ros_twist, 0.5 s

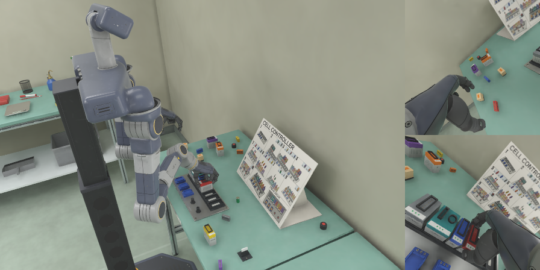R 331 -10 57, 0 1 -100, 100 0 0, 50, tips 14 12 124, 23 77 125, 6 77 125, -10 43 56, -22 42 51. L 306 382 152, 0 0 -100, -100 8 0, 74, tips 15 -2 124, 24 -91 125, 6 -91 125, -10 -40 66, -21 -40 59. Base. Camera -68 -1171 986, 29 82 -49, 92 -38 -9

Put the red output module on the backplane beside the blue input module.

right_twist: {linear: {x: 0.001, y: 0.000, z: 0.013}, angular: {x: 0.00, y: 0.00, z: 0.00}}
right_gripper: {position: 0.052}
right_thumb: {thumb_x: -0.006, thumb_y: -0.067, thumb_z: 0.012}
right_index: {index_x: 0.002, index_y: 0.030, index_z: 0.003}
right_middle: {middle_x: 0.000, middle_y: 0.028, middle_z: 0.005}
right_ring: {ring_x: 0.000, ring_y: 0.000, ring_z: 0.000}
right_little: {little_x: 0.000, little_y: 0.000, little_z: 0.000}
left_twist: {linear: {x: 0.002, y: 0.001, z: -0.001}, angular: {x: 0.00, y: 0.00, z: 0.00}}
left_gripper: {position: 0.074}
left_thumb: {thumb_x: 0.000, thumb_y: 0.000, thumb_z: 0.000}
left_index: {index_x: 0.000, index_y: 0.000, index_z: 0.000}
left_middle: {middle_x: 0.000, middle_y: 0.000, middle_z: 0.000}
left_ring: {ring_x: 0.000, ring_y: 0.000, ring_z: 0.000}
left_little: {little_x: 0.000, little_y: 0.000, little_z: 0.000}
cmd_vel: {linear: {x: 0.000, y: 0.000}, angular: {z: 0.000}}
